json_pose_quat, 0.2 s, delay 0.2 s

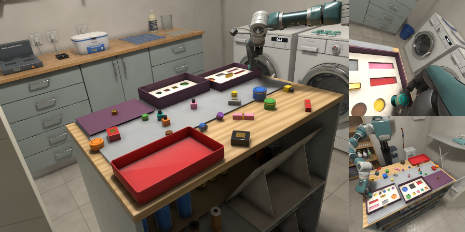R 730 -252 71, -1 -1 -100, 81 -59 0, 10, tips 16 29 124, 16 62 125, 7 45 63, -10 42 56, -22 42 51. Base. Camera -143 637 449, 79 -42 -45, -51 -85 -10
{"arm": {"position": [0.730, -0.252, 0.071], "rotation": [0.003, 0.891, 0.454, -0.005], "gripper": 0.010, "thumb": [0.016, 0.029, 0.124], "index": [0.016, 0.062, 0.125], "middle": [0.007, 0.045, 0.063], "ring": [-0.010, 0.042, 0.056], "little": [-0.022, 0.042, 0.051]}, "base": [0.000, 0.000, 0.000]}

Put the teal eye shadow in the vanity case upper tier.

{"arm": {"position": [0.733, -0.254, 0.055], "rotation": [0.006, 0.889, 0.458, -0.006], "gripper": 0.000, "thumb": [0.017, 0.039, 0.122], "index": [0.017, 0.052, 0.122], "ring": [-0.011, 0.042, 0.056], "little": [-0.022, 0.042, 0.050]}}
